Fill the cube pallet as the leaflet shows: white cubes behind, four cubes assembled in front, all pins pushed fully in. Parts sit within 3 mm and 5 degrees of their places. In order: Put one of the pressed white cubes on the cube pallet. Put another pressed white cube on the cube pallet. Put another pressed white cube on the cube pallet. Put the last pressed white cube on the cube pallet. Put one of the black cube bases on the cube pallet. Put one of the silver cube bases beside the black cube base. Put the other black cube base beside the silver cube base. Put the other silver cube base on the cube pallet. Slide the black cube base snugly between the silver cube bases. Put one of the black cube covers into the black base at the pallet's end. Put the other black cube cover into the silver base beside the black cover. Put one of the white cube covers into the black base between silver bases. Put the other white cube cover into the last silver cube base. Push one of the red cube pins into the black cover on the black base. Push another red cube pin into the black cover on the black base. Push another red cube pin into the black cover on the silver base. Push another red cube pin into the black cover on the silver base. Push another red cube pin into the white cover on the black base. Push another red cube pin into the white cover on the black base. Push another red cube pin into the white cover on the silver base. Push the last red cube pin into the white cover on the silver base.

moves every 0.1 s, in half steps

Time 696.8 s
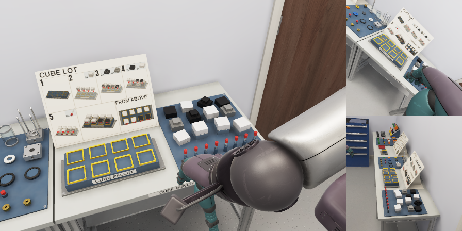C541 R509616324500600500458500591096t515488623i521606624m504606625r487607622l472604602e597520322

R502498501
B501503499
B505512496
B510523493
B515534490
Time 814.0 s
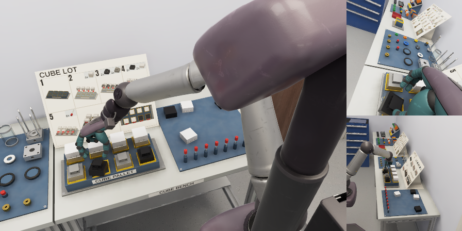C541 R434669401496598480400497507046t515516624i524577625m506577625r490540566l478539560e536579382

hold
hold
R503510502503498502500
R503522502506498501500
R504534500
R502538497
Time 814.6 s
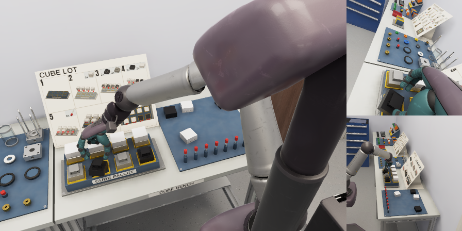C541 R434672402495598482400497506046t515516624i524577625m506577625r490540566l478539560e535580383

R503536495
R500528496
R502518497
hold
hold
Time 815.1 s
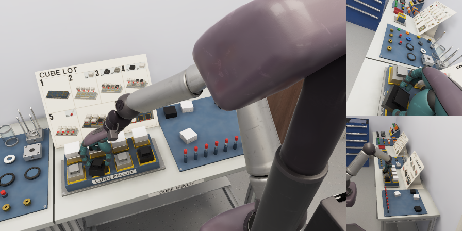C541 R434679401496598482400497506046t515516624i524577625m506577625r490540566l478539560e534582386

Rt500506500i500494500m500494500
Rt500512500i500488500m500488500
Rt500512500i500488500m500488500
Rt500510500i500495500m500495500
Rt500503499i500498499m500498499r500500499l501500499
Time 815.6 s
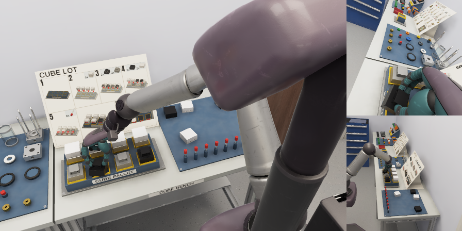C541 R434679401495598482400496506027t515526625i524567626m506568626r490540566l478539560e534582386

R503498499t501515495i499492497m500493496r500500497l501500497
Rt503525490i498486495m499487494
Rt503528489i498486495m499486494r500500497l501500497
Rt503529489i498484495m499485494r500500497l501500497
Rr500500497
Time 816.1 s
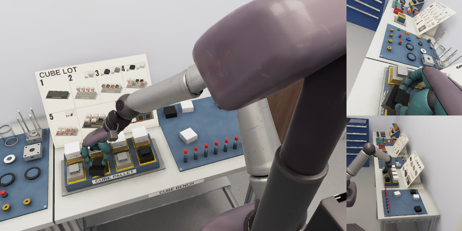C541 R434679401496598482400497506024t515528624i524567625m506567625r490540562l480539556e534582386

Rr500500497l500500498
Rm500485495r500500497l500500498
hold
Rr500501498l500501498
R503496499
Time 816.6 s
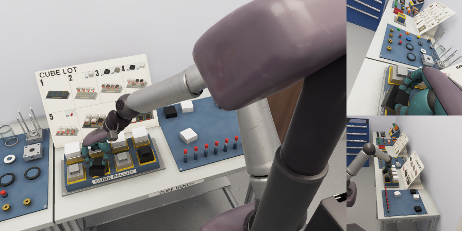C541 R434679401495598482400496506024t515527624i524566625m506567625r491540558l479540553e534582386

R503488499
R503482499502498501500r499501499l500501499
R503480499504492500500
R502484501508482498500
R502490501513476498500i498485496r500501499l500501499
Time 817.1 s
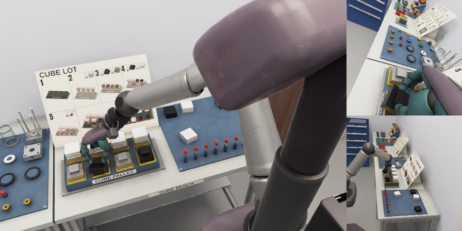C541 R434676402496599485400497501024t515527624i524566625m506567625r490541557l479541551e535581385

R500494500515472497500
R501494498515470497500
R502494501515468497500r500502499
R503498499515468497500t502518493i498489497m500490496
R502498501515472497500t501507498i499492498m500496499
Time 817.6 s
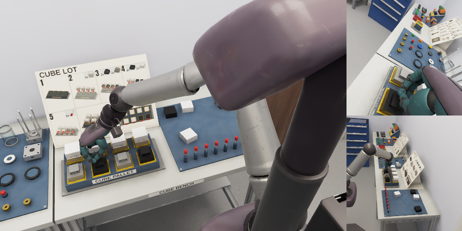C541 R434675402501600496403500477000t517549617i523556623m506553620r490543555l478542551e533583387

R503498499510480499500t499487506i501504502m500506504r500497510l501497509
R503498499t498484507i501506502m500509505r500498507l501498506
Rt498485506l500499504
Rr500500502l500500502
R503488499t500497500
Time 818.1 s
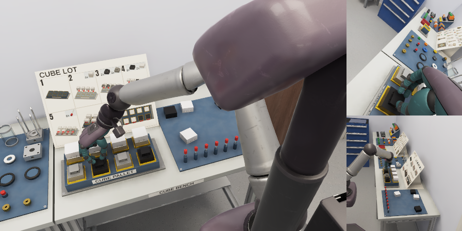C541 R434675403502600501405502469014t515533625i523562625m506561626r490541563l479539557e533583387

R504466500r500500502
R512450507500504500500t500498500i500501500m500501500r500500502l500500501
R531450522500512500500l500500501
R551464543500526500500t500496500i500504500m500504500r500499501
R574484564500540500500
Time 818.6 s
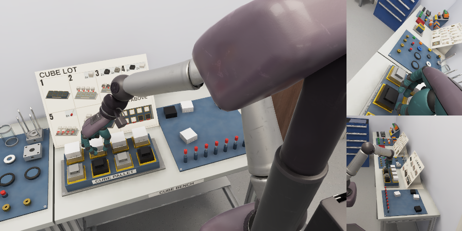C541 R438667407502600501403502476018t515530625i523563625m506563626r490541566l479539559e538579384

R589500577502550501500t500495500i500505500m500506500
R601510584502558501500
R607512590500562500500t500494500i500506500m500505500
R609512591499564502500i500504500
R608512593502564501500t500494500i500506500m500505500
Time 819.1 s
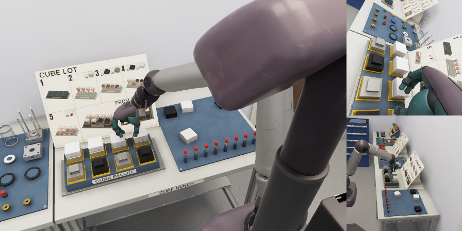C541 R460669426501600500402501520033t515523624i523571625m506571626r490540566l479539559e548573376

R608512593502562501500
R608512593500562500500t500494500i500506500m500506500
R607512594500562500500
R602514599500564500500t500494500i500505500m500506500
R588518607503564499500
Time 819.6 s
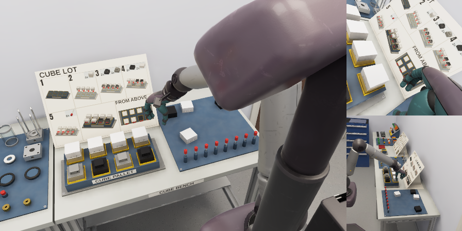C541 R484672448500600499424501565048t514515624i524579625m506578626r490540566l479539559e550571373

R569524616503564499500t501494500i500505500m500506500
R542530626502562501500i500504500
R522532626502560501500t500495500i500505500m500505500
R505530616503554499500t500497500
R497530593501544498500
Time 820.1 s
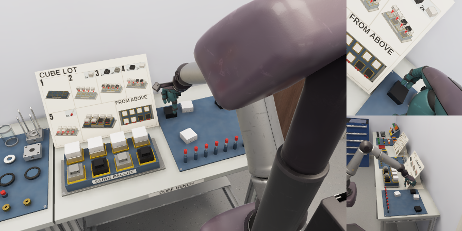C541 R494679475499600499463500593063t515508624i524585625m506586626r490540566l479539559e534579382

R495534564501528498500t500499500i500501500
R498534536503516499500
R498522515
hold
R500500500500500500500
